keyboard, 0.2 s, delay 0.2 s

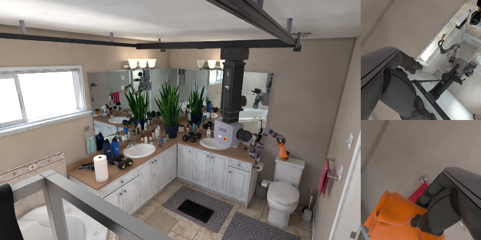R 1184 928 2167, 36 93 -2, 93 -36 -5, 10, tips 13 28 125, 21 53 126, 5 53 128, -11 50 123, -28 48 110. L 742 591 2782, 18 -14 97, -97 -18 15, 96, tips 15 12 123, 26 -103 125, 5 -106 125, -16 -106 122, -40 -102 103. Base. Camera 2222, 0 29 96, 100 -1 0

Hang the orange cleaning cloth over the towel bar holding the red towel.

R> x10 B -3 -58 -3.5
